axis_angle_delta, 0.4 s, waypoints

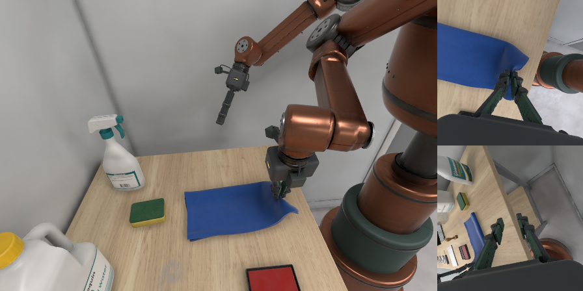R 616 250 1004, 3 58 -81, 51 -71 -49, 36. L 275 410 976, 16 -20 -97, -68 -73 4, 6. Camera 122 797 1459, 54 -57 -62, -75 -65 -5

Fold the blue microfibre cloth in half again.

right position: 0.0 0.0 0.0
left position: 5.8 6.7 5.1; rotation: -0.74 0.67 -0.10 8.0; gripper: 0.6
